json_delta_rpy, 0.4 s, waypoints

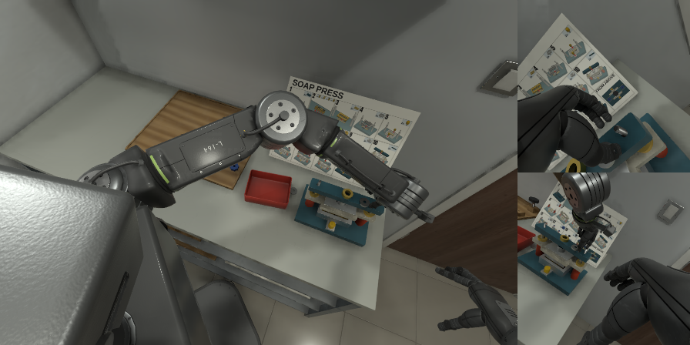R 542 -189 250, -10 27 -96, 72 68 12, 81, tips 13 -10 103, 18 89 104, 3 90 105, -11 90 102, -24 88 86. L 639 52 162, -2 2 -100, -77 -64 0, 29, tips 13 -18 104, 20 -60 105, 5 -60 105, -8 -34 55, -18 -33 50. Base. Camera 187 -57 753, 29 47 -83, 88 -47 4

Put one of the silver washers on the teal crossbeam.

{"right": {"position": {"x": 0.0, "y": -0.2, "z": 0.0}, "thumb": {"thumb_x": -0.1, "thumb_y": 0.1, "thumb_z": 0.0}}, "left": {"position": {"x": -3.6, "y": 4.9, "z": 0.6}, "thumb": {"thumb_x": 0.0, "thumb_y": 0.2, "thumb_z": 0.0}, "index": {"index_x": 0.0, "index_y": -0.2, "index_z": 0.0}, "middle": {"middle_x": 0.0, "middle_y": -0.1, "middle_z": 0.0}, "ring": {"ring_x": 0.0, "ring_y": -0.2, "ring_z": -0.6}, "little": {"little_x": 0.1, "little_y": -0.1, "little_z": 0.0}}, "base": {"forward": -0.1, "left": 0.1, "turn_left": 0.0}}
